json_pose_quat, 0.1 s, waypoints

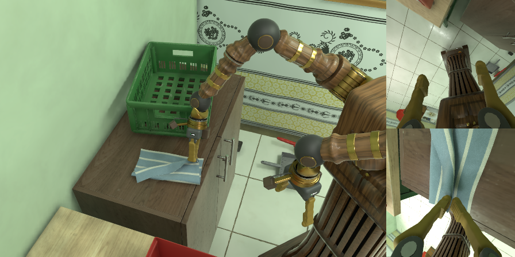R 518 -378 48, 30 31 -90, -62 -65 -43, 2. L 414 13 232, 0 0 -100, 0 -100 0, 100. Camera 860 368 1048, -29 -63 -72, -90 43 -1
{"right": {"position": [0.518, -0.378, 0.048], "rotation": [0.204, -0.906, 0.362, -0.082], "gripper": 0.002}, "left": {"position": [0.414, 0.013, 0.232], "rotation": [0.002, -1.000, 0.000, 0.001], "gripper": 0.100}}

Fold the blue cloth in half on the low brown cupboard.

{"right": {"position": [0.506, -0.382, 0.041], "rotation": [0.172, -0.929, 0.322, -0.057], "gripper": 0.005}, "left": {"position": [0.414, 0.014, 0.231], "rotation": [0.002, -1.000, 0.000, 0.000]}}
